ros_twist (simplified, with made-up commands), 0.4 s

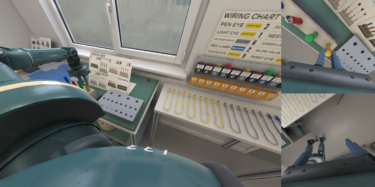R 381 -336 499, 0 0 -100, 0 -100 0, 110. L 270 684 173, -1 0 -100, 69 -72 0, 20. Base. Head 38 44. Camera 94 50 582, 57 44 -70, 61 -79 0

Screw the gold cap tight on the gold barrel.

right_twist: {linear: {x: 0.000, y: 0.000, z: 0.000}, angular: {x: 0.00, y: 0.00, z: 0.00}}
right_gripper: {position: 0.110}
left_twist: {linear: {x: 0.000, y: 0.000, z: 0.000}, angular: {x: 0.01, y: 0.00, z: -0.01}}
left_gripper: {position: 0.035}
cmd_vel: {linear: {x: 0.000, y: 0.000}, angular: {z: 0.000}}
head: {pan: 0.00, tilt: 0.00}
